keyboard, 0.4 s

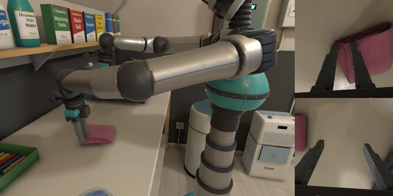R -211 259 782, -16 99 -1, -7 -1 100, 76. L -235 363 552, 2 99 16, 14 -16 98, 24. Camera 391, 0 35 94, 100 -1 0

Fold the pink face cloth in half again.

L> a1 f3 i1
